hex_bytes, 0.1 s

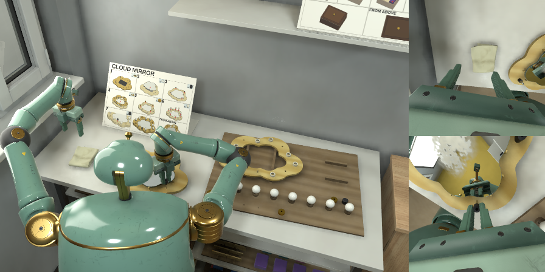R -126 1100 1033, 0 100 -1, 81 0 59, 14. L -518 1022 1227, 1 100 0, 92 0 -40, 70. Base. Camera 1163, 1 65 76, 100 -2 0

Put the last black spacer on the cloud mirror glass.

806805819800800800FEF8008008008008008005D9800800800
